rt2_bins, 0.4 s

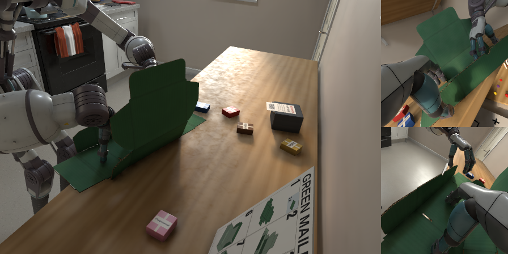R 619 -177 871, -6 4 -100, 9 99 3, 119, tips 22 -10 151, 30 129 154, 6 130 154. L 628 105 910, 39 -29 -87, -70 52 -49, 70, tips 21 -12 153, 30 -103 155, 6 -103 154. Base. Camera 1086 -780 1416, -29 80 -52, 92 38 7

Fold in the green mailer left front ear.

0 128 128 128 128 128 128 5 128 128 128 128 128 128 128 128 128 133 124 127 125 123 114 104 128 128 128 128 128 128 128 128 128 128 128 128
